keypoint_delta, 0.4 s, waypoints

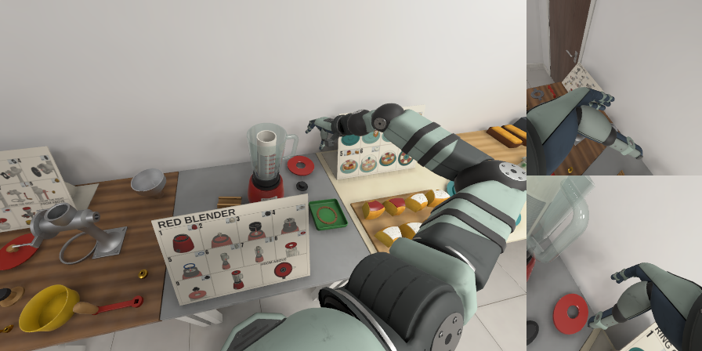R 192 447 576, -13 96 23, -46 -27 85, 74, tips 13 -5 104, 19 80 107, 5 83 106, -8 34 55. L -441 16 181, 41 33 85, 90 -32 -31, 81, tips 13 10 103, 18 -89 104, 3 -89 105, -11 -90 102. Base. Head -28 49. Camera 709, 0 75 66, 100 0 0

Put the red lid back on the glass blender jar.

R505639571526489448522529463t500501500i500504498m500500500r500500500 L500500500500500500500500500 B500500500 E500500
